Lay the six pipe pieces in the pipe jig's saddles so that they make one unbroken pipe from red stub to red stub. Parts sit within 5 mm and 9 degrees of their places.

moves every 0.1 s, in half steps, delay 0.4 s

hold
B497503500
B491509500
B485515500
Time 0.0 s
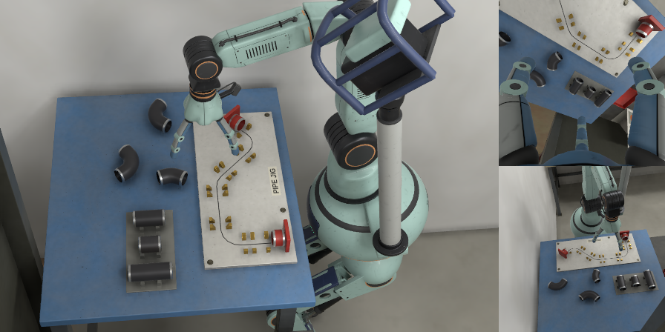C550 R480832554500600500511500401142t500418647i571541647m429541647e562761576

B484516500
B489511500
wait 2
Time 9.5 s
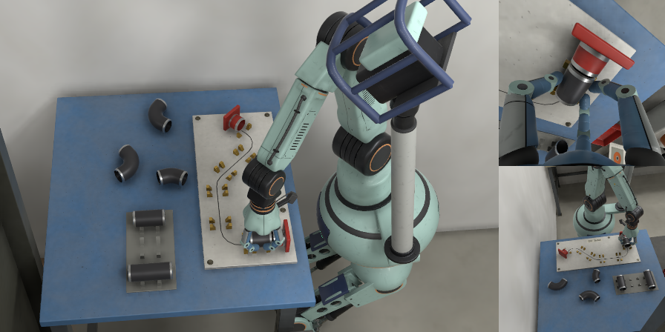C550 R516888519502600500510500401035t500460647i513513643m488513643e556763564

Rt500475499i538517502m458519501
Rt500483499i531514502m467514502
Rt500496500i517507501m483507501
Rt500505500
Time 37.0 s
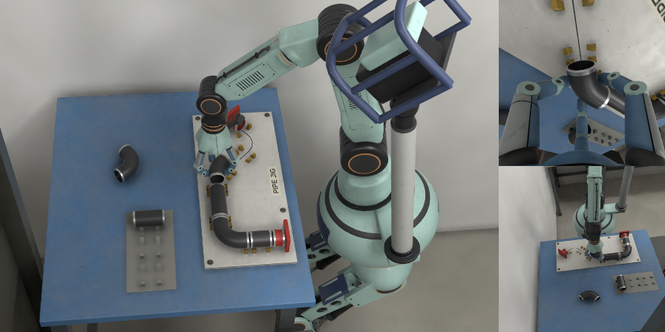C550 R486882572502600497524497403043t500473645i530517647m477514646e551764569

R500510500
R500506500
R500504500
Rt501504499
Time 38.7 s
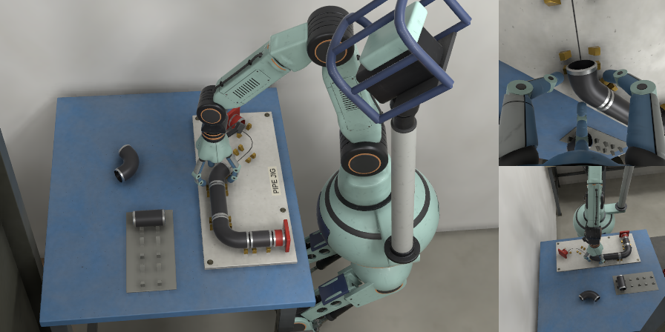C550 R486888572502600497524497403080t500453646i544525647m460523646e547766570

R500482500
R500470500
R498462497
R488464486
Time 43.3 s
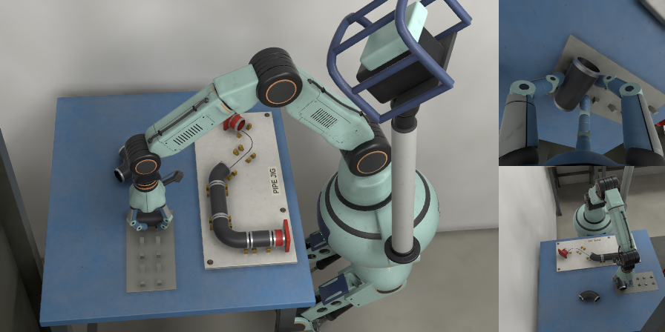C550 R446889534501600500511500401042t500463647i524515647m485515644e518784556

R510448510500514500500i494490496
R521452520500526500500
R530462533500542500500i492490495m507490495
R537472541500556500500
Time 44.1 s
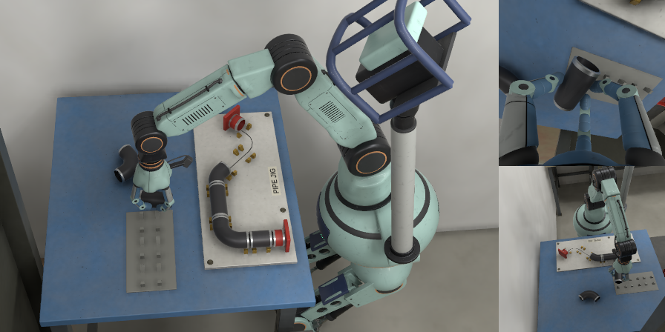C550 R452874541500600500480499402035t500462647i513514644m488514643e528776561

R545498551499564498500
R545498551502564499500
R544498549502564499500
R545498548500564500500i495490496
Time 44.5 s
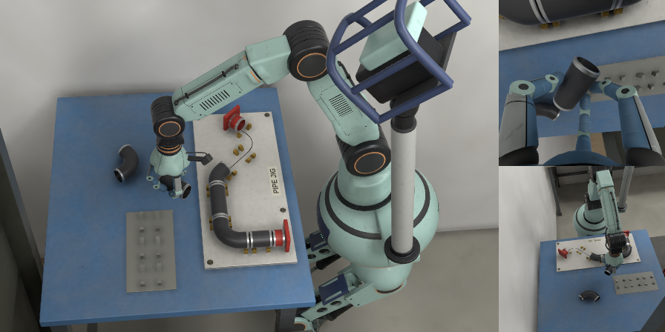C550 R462873552499600499436499423035t500462647i513514644m488514643e537770565

R546498550500564500500
R546498550501564497500
R544498549501564497500
R544498549502564499500
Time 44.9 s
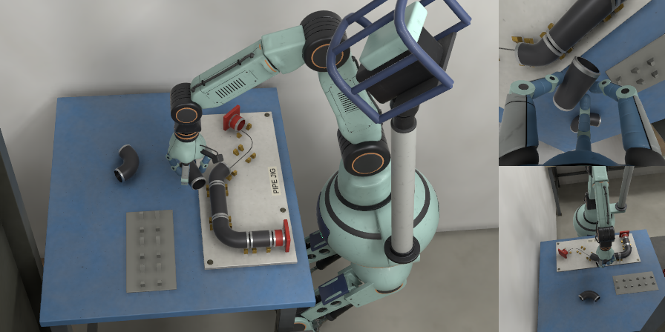C550 R472873563499600499407499463035t500462647i513514644m488514643e546766568

R546498550502564499500
R546498550500564500500
R545500551500562500500
R544502549501556497500
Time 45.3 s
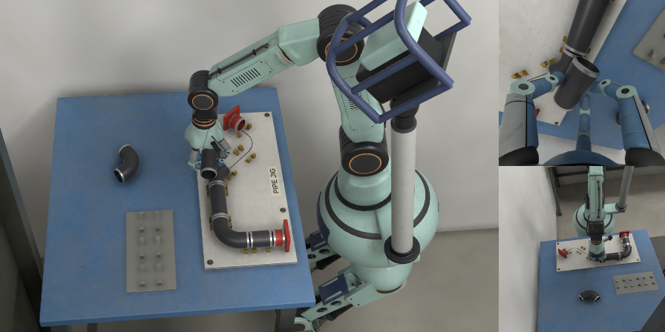C550 R482873573500600500401500511035t500462647i513514644m488514643e554763569

R540504542501540497500
R533504534502522499500
R522506522
R511506512500502500500
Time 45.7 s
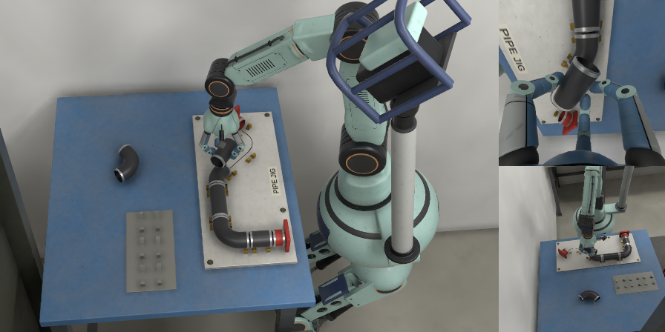C550 R492873584500600499416500554035t500462647i513514644m488514643e561762569

hold
hold
Ri495489496m505490496
hold
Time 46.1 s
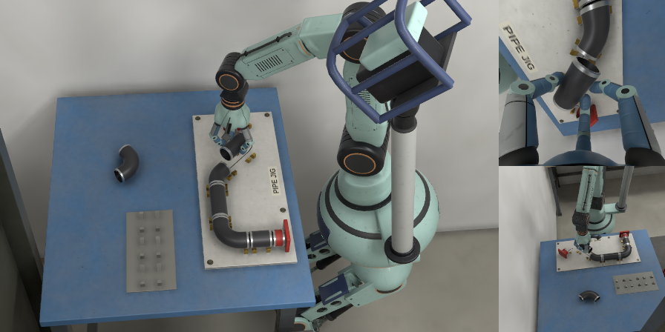C550 R497875589500600500422500563035t500462647i513514644m488514643e564761568

R500500500
R499506498502498499500
R500512496503498498500
R501520497
R502528499
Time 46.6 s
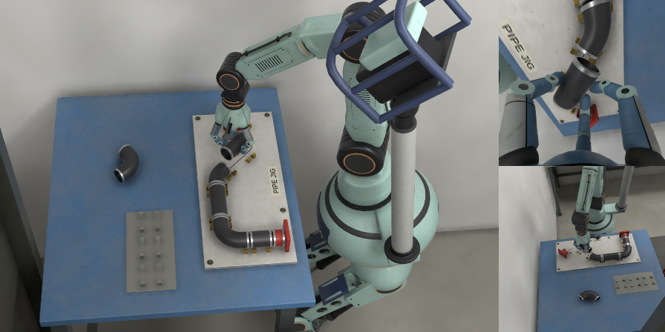C550 R497875590500600500422500563035t500462647i513514644m488514643e564762568

R500532500
R500530500
R500528500
R500522500
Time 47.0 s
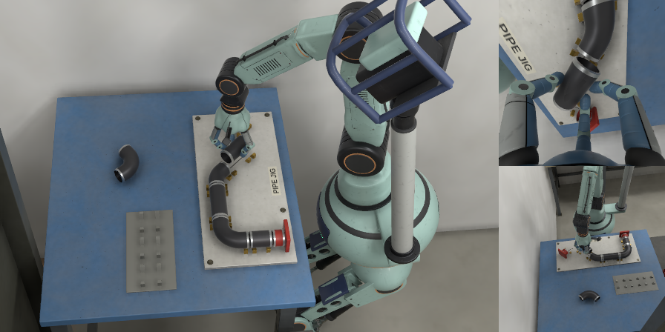C550 R497880589501600501422500562035t500462647i513514644m488514643e560762569

R500516500
R500510500
R500506500
R500504500
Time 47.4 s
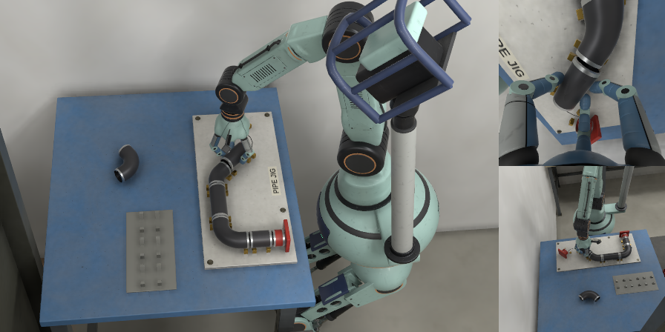C550 R497886589501600501422500562035t500462647i513514644m488514643e556763570

Ri496488496
hold
hold
Rt500509498i497495498m503495498
R500500500t500501500i499500500m500500501
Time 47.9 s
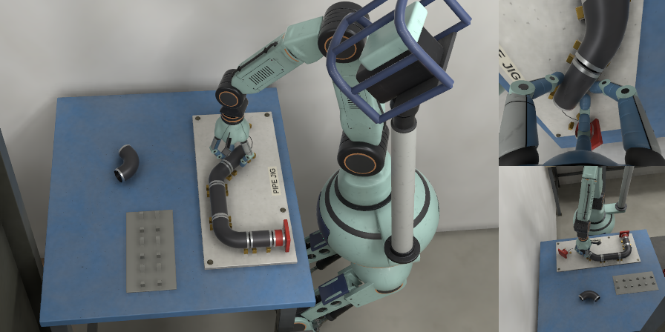C550 R497888589500600501422500562034t500462647i513514644m488514643e554763571

Rt500498500i502501500m498501500
Rt500496500i504502500m496502500
Rt500490499i517507501m483507501
Rt500477499i535515502m465515502
Rt500483499i530512502m470512502
Rt500494500i520507501m480507501
Rt500504500
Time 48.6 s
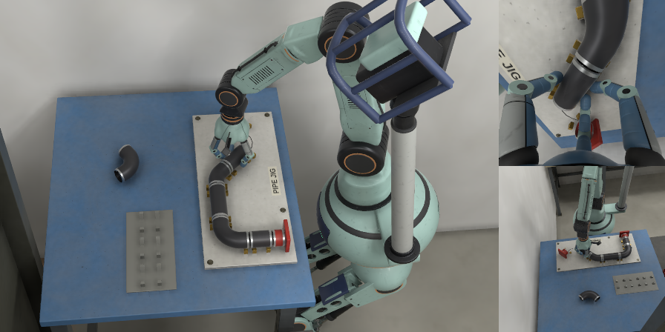C550 R497888589501600501422500562041t500458647i515516644m486516643e554763571

R500498500t500500501i507502500m493502500
R500490500t500498500
R500482500m496502500
R500470500
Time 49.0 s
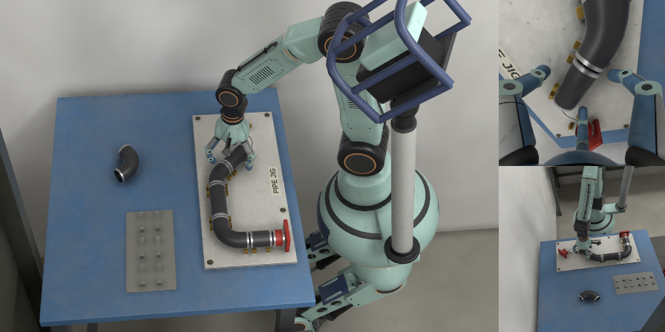C550 R497888589500600501422500562094t500441646i545528646m455527646e555763571

R496460500
R482462496
R463470496499504498500
R439482493499510498500
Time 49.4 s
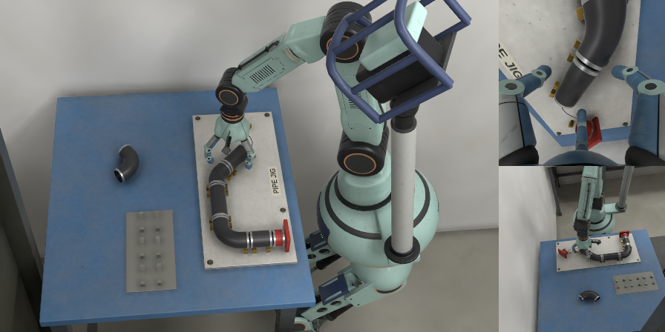C550 R497885589500600501422500562102t500441647i551529646m449529646e558763570

R417488492500516500500
R398494491498522501500
R387500491499524503500
R380502487499526503500
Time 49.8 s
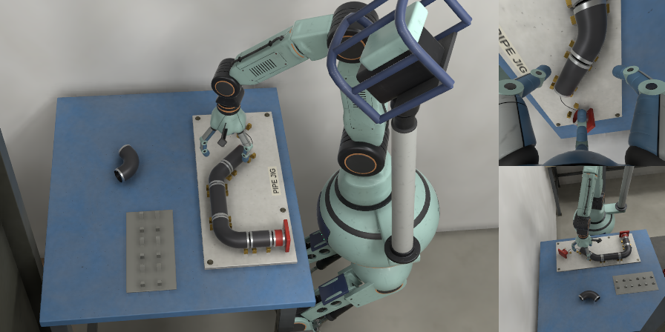C550 R491877589501600501423500564102t500441647i551530646m449529646e556763570

R380502487499526503500
R386502489499524503500
R393502489499522503500
R406504491499520503500
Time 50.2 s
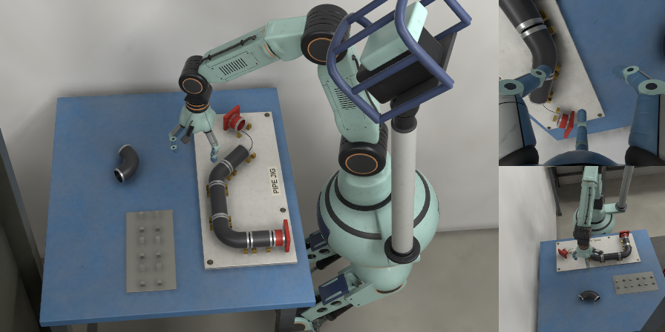C550 R468876586501600501434500576102t500441647i551530646m449529646e538770573

R420510493499516503500
R439516493499512503500
R456518495
R476516498501502502500
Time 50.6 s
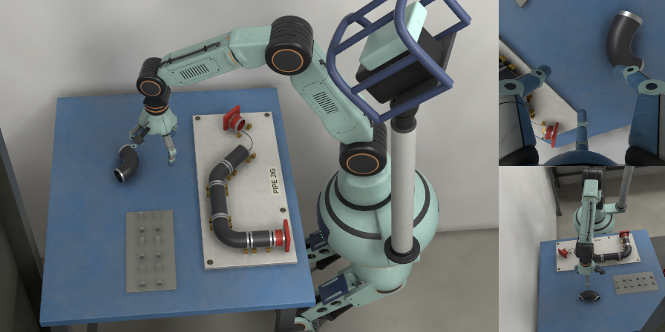C550 R444876584501600500449500586102t500441647i551530646m449529646e520781574

R488514500
R496508500
hold
hold
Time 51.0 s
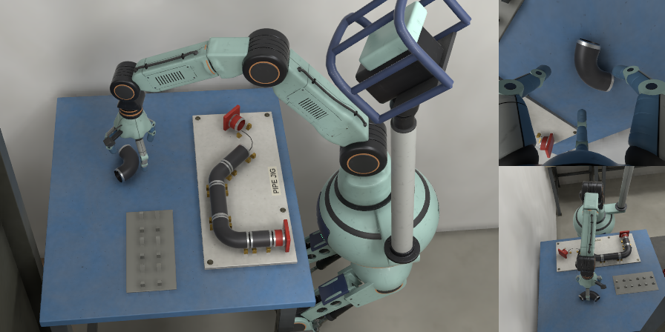C550 R432879583500600500456500590102t500441647i551530646m449529646e512788574

hold
R500514500t500515500i489494500m511493500
R500528500
R500536500t500512500i489494500m511493500
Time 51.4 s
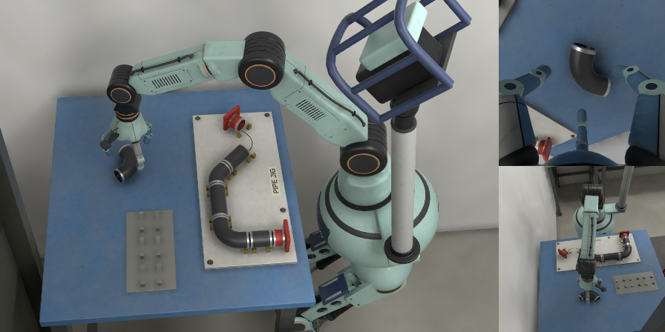C550 R431881583500600500456500590102t500441647i551530646m449529646e512789574

R500538500t500506499i489494500m511494500
R502528499t500511500i490494500m510494500
R500518500t500511500i490494500m510494500
R500508500t500511500i490494500m510494500
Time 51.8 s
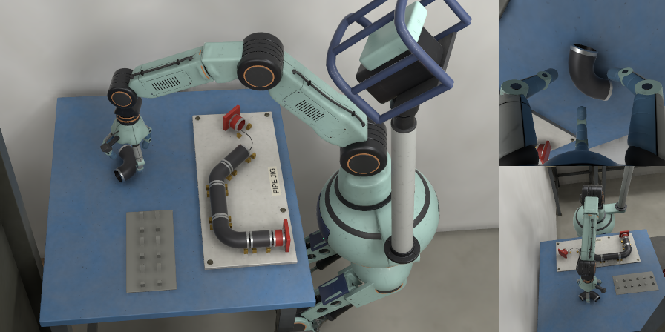C550 R431886583500600500456500590078t500454647i542524646m459523646e510790574

R500504500t500512500i490494500m510495500
Rt500512500i493496500m510495500
Rt500501500i498499500m501500500
Rt500503497i491494496m506497497
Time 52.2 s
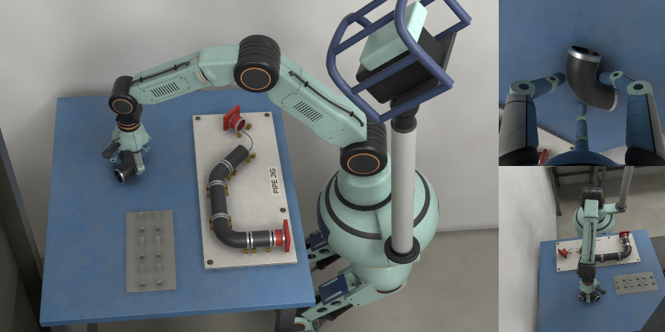C550 R431890583500600500456500590053t500466647i530518646m470517646e509791575

Rt500508496i483490493m512495495
Rt500512495i480488491m516493493
Ri481489492m515495494
Ri482489493m514497495
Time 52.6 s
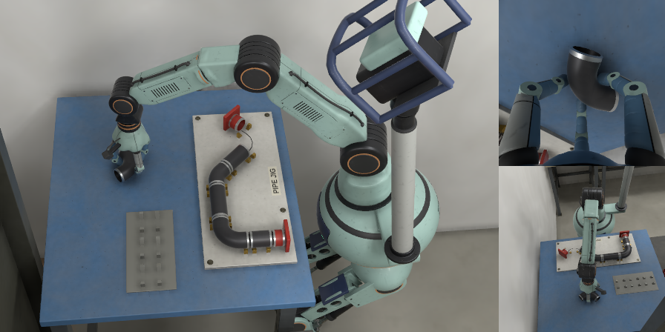C550 R431890583500600500456500590047t500470647i530517647m474514647e509791574

Ri483489493m513499496
Rm513500496
hold
R500498500
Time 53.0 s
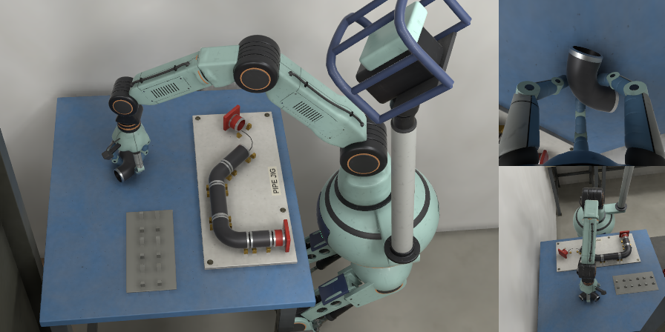C550 R431891583500600500456500590042t500472645i529517647m477510645e509791574

R500490500
R500480500t500509497i482488493m513501496
R503462501
R505448502
R515440506500498500500
R528444509
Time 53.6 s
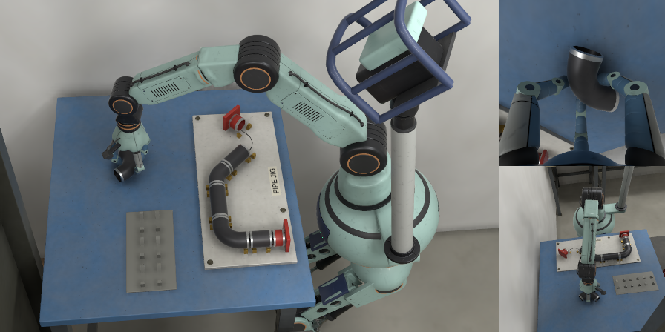C550 R431889583500600500456500590042t500473645i530517647m477511645e510791574

R545452514500498500500t500508497m513501496
R556464517500496500500
R567478522500494500500
R580488524500494500500
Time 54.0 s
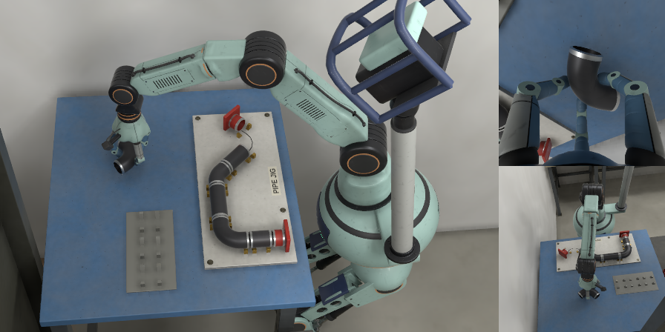C550 R433879583500600500455500589042t500473645i530517647m478512645e515785574

R595494529499494498500
R607496534499494498500t501507498i480488492m512501497
R615496536500494500500
R617496537502494499500
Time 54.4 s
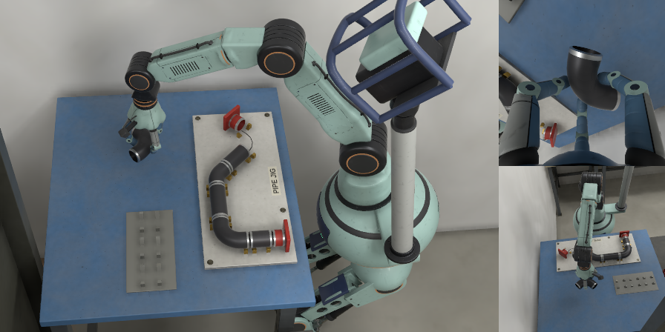C550 R446873587499600500452500588042t500473645i531517647m478513645e527776575

R616496535501492497500
R616498535501492497500
R611498534502494499500
R604498533502494499500t501506498i479489492m511501497
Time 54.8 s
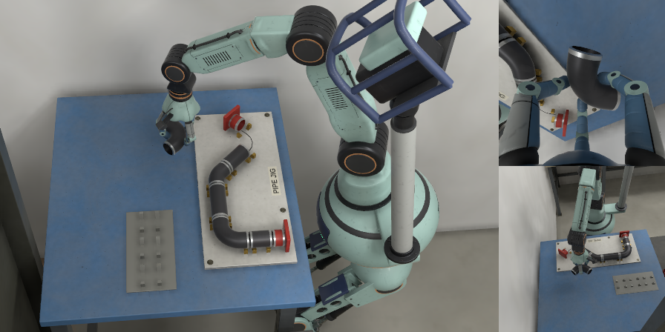C550 R470872595499600500448500585043t500473645i531517647m479513645e545767574

R593500530499494498500
R576502524
R559506519501498497500
R546510516
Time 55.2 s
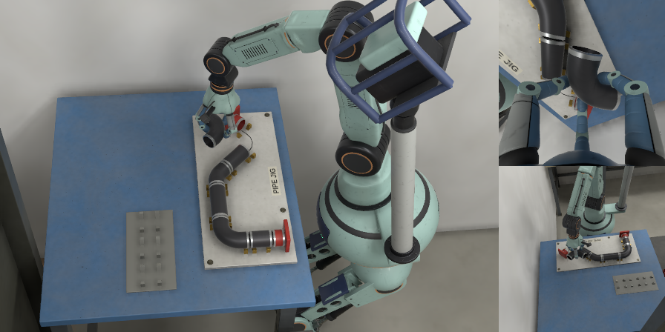C550 R495872602499600500443499582043t500473645i531517647m479513645e561762569

R528510509
R514510504
R504504502
hold
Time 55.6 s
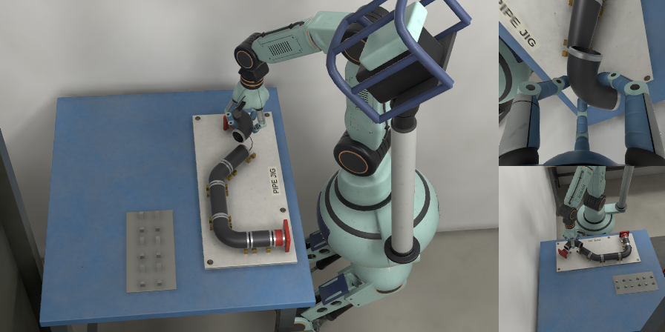C550 R510874607500600500441500581043t500473645i531517647m478513646e568761565

hold
hold
R500506500503502505500
R502512499504506507500
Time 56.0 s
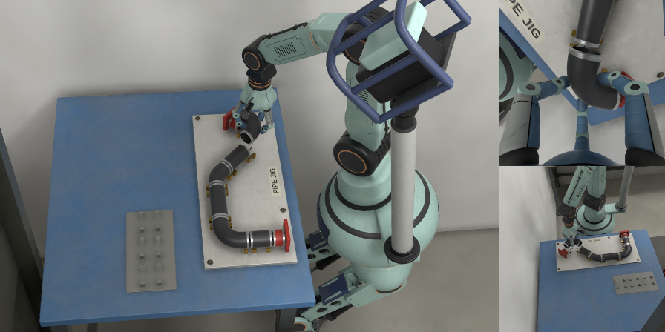C550 R513876608500600500441500581043t500473645i531517647m478513646e567761565

R502518499503504505500
R500526500t501506498i479489491m511501496
R500530500
R500530500
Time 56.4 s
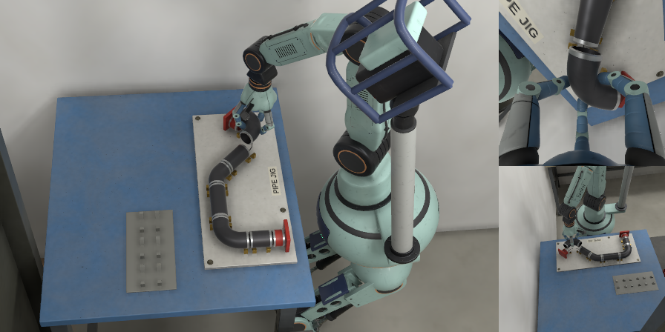C550 R513877608498600501443498582043t500473645i531517647m478513646e568761565

R502526499
R502522499
R500516500
R500512500
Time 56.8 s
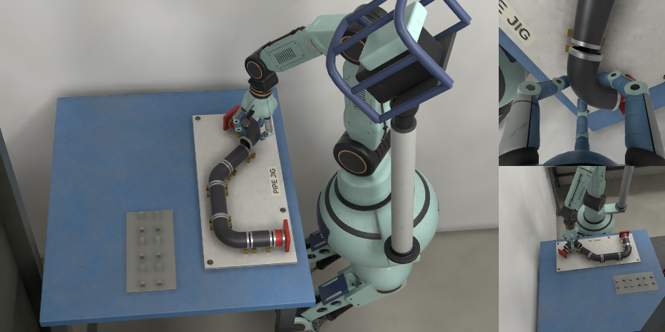C550 R513884608497600502443497582043t500473645i531517647m478513645e564761567

R500506500
R500502500
hold
hold
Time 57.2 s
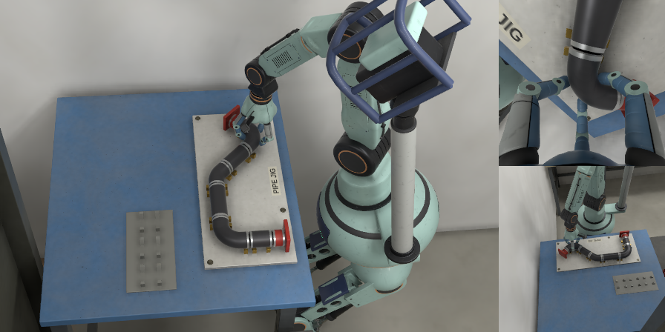C550 R513888608497600502443497582043t500473645i531517647m478513645e561762569

Rt501504499i483492494m508499498
R500498500t500501499i494497498m503500499
R500496500t500499500i501500500m499501500
Rt500497500i503501500m497502500
Rt500495500i504502500m496503500
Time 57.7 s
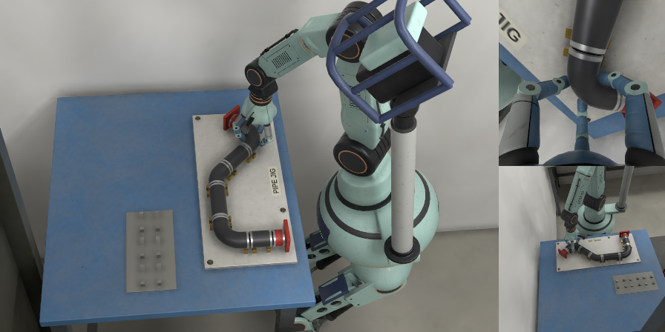C550 R513889608497600502443497582043t500473645i531518647m478513645e561762570

Rt500480500i514508499m482511500
Rt500480501i513508500m482511501
Rt500485501i507505500m485508501
Ri501501500
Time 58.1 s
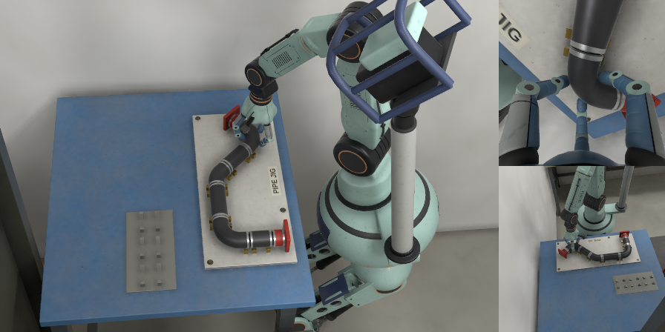C550 R513888608497600502443496582049t500470645i534519647m475515646e561762569

hold
R500494500
R500484500
R500468500i499500500
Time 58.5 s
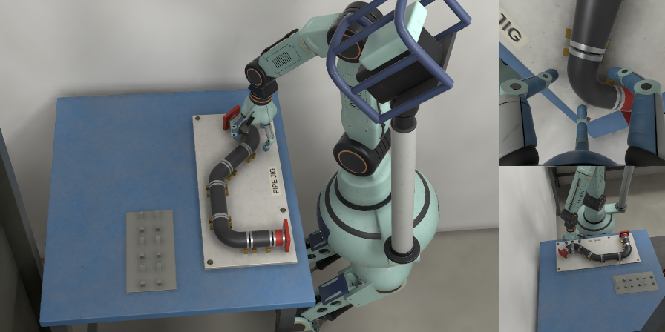C550 R513888608497600502443496582083t500451647i544525647m458524647e561762569

R500456500
R500450500
R498450501
R494454506
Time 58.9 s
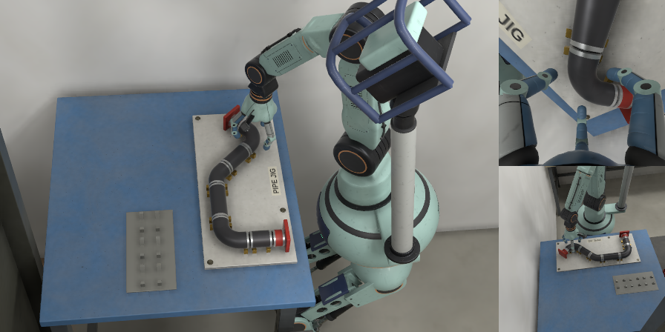C550 R513884608497600502443496582083t500451647i544525647m457525647e564761567

R489458509
R480460514
R475464517
R473470518
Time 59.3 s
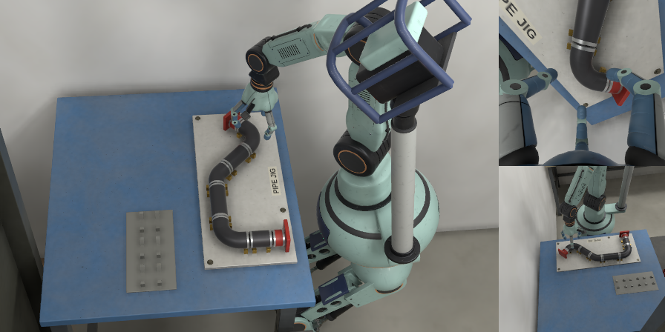C550 R513874608496600502443496582083t500451647i543525647m457524647e570761563

R475476517
R482484513
R488490507
R495496503
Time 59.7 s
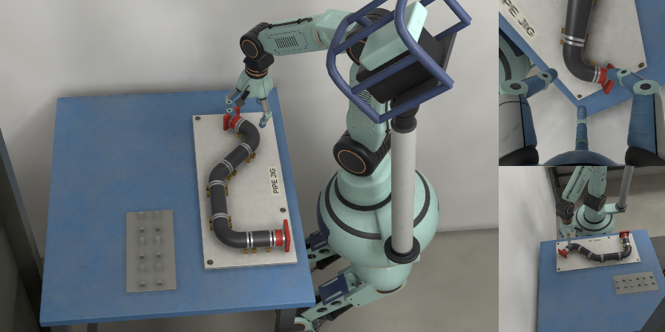C550 R508866612497600502443496582083t500451647i543525647m457525647e569761563

hold
hold
hold
hold
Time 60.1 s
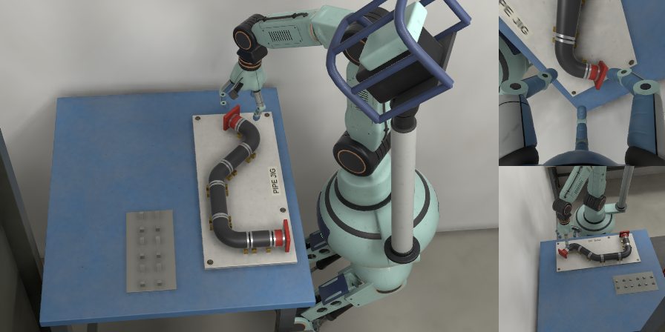C550 R505863613497600502443497582083t500451647i543525647m457524647e568761565

hold
hold
hold
hold
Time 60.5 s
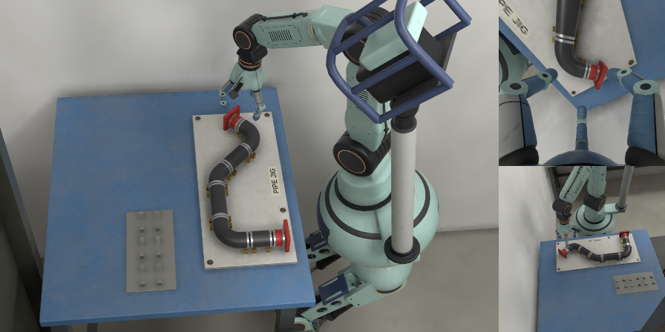C550 R505863613497600502443496582083t500451647i543525647m457524647e568761565

hold
hold
hold
hold
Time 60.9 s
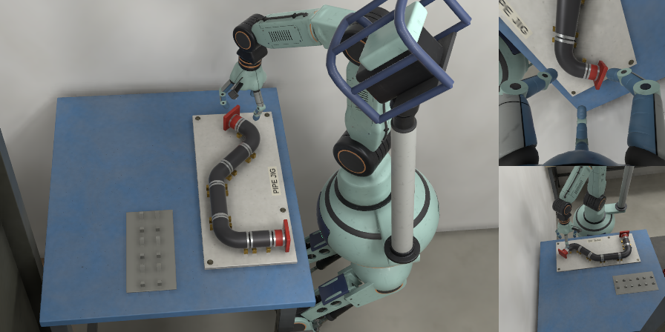C550 R505863613497600502443496582083t500451647i543525647m457524647e568761565

done
